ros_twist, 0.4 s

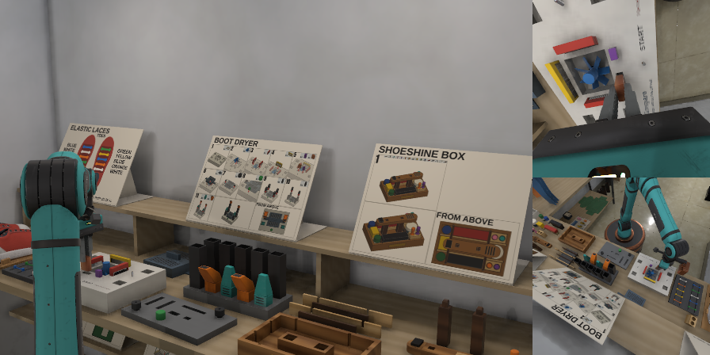R 686 327 892, 0 0 -100, -94 33 0, 13. Camera -790 -626 1461, 95 25 -19, 26 -97 0

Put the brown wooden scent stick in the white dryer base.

twist: {linear: {x: 0.000, y: 0.001, z: -0.002}, angular: {x: 0.00, y: 0.00, z: 0.02}}
gripper: {position: 0.000}
